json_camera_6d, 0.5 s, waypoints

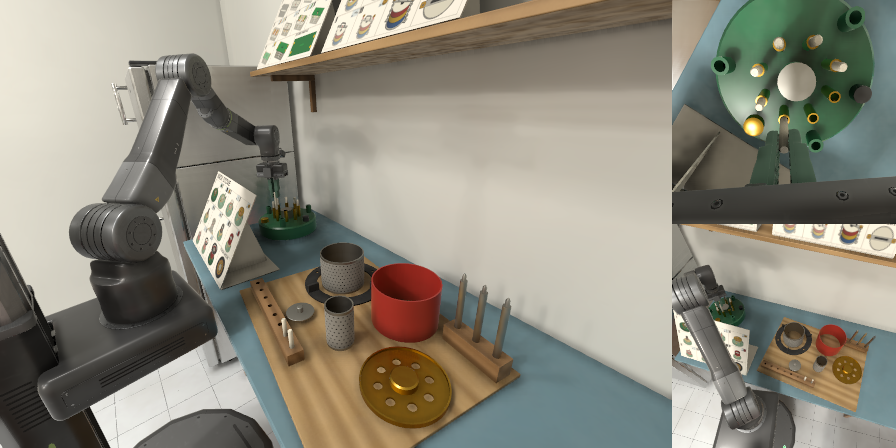R -241 -118 1216, 4 92 38, 97 6 -25, 9. Base. Camera 520, -4 -92 -39
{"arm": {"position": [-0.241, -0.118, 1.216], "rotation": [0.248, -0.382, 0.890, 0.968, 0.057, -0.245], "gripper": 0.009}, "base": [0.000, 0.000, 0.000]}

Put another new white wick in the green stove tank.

{"arm": {"position": [-0.239, -0.086, 1.229], "rotation": [0.242, -0.382, 0.892, 0.969, 0.053, -0.240], "gripper": 0.006}, "base": [0.000, -0.001, 0.000]}
